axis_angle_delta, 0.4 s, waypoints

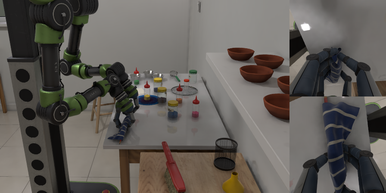R 303 -3 21, -2 -9 -100, -99 17 0, 9, tips 0 -13 145, 12 14 146, -12 13 146. L 319 87 56, 0 -8 -100, 99 -14 1, 0, tips 0 7 143, 12 -8 146, -12 -8 145. Base. Camera 507 -1347 728, -7 93 -37, 100 7 -1

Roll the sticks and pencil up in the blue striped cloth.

right position: 0.1 0.2 -0.2; rotation: -0.97 0.25 0.01 3.8; gripper: 0.9; thumb: 0.0 0.0 0.0; index: 0.0 0.0 0.0; middle: 0.0 0.0 0.0
left position: -0.1 0.4 -0.8; rotation: -0.96 0.12 0.26 2.8; thumb: 0.0 -0.2 -0.1; index: 0.0 0.1 -0.1; middle: 0.0 0.1 -0.1
base: 0.0 0.0 0.0
